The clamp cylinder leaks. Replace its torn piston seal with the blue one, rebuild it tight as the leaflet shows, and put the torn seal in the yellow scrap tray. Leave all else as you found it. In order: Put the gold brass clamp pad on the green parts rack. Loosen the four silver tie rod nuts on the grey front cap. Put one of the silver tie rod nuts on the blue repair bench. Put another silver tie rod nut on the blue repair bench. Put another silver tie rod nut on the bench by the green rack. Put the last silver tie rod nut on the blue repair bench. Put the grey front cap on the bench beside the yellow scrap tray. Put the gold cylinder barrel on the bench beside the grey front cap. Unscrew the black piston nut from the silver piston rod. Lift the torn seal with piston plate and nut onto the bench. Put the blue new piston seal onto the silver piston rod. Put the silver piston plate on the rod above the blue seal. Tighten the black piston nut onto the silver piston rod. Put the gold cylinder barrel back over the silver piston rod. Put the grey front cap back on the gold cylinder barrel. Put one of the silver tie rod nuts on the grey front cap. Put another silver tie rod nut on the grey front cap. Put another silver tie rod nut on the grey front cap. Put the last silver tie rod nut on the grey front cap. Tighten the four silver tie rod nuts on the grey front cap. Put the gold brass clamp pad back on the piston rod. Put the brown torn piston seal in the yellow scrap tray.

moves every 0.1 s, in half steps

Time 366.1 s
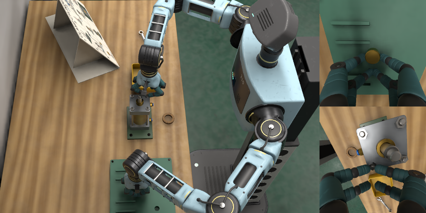C557 R504827474500600500402500520006t519489609i519511609m481511609r481489609e526773547 L496853388500600500600500506023t519519630i519480631m481495630r481505630e559784346

Rt500501500i500500499r500505500 L516426513
Rt500499500m500495501r500505500 L531408529
Rt500503498i500495497m500497498r500503498 L544396542t500484494i499525489m500520488r500479487
Rr500502497 L557390551t500481492i499529486m500524484r500476484
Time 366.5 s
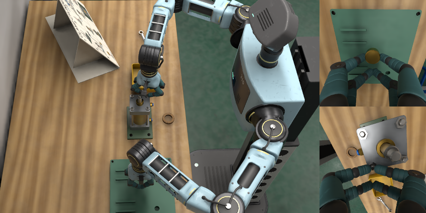C557 R504827474500600500402500520004t519490609i519510609m481507609r481493609e526773547 L500839392499600501600500506023t519519630i519480631m481495630r481505630e560780344

Rt500504498m500498497r500502497 L561390553t500479491i499533483m500527481r500472481
Ri500494496m500497497r500503497 L559396551t500476489i499537479m500531477r500469477
Rt500504497i500493496 L553404548t500474488i499540476m500533474r500467474
Rt500505497m500496497r500504497 L545420540t500473487i499541474m500534472r500465472
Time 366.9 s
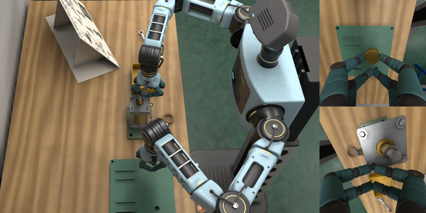C557 R504827474500600500402500520003t519491609i519510609m481506608r481494608e526773547 L510822400499600500600501506022t519518630i519480631m481495630r481505630e561775344

Ri500492495 L536434534
Rt500506496i500491494r500505496 L526454524t500474487i499541474
Rm500495496 L519468518
hold
